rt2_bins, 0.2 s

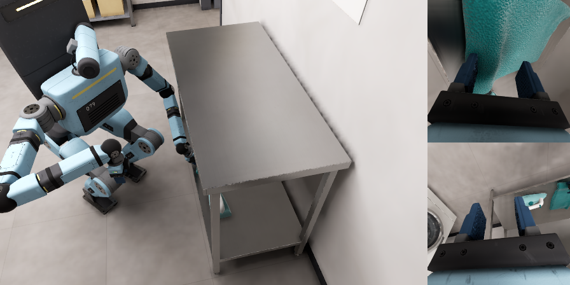R 487 -257 790, 0 0 -100, -60 80 0, 48. L 456 350 254, 49 42 -77, 58 50 64, 62. Camera 1281 -736 1887, -37 57 -73, 84 54 -1

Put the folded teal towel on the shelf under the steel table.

0 128 128 128 128 128 128 126 126 126 136 125 133 128 88
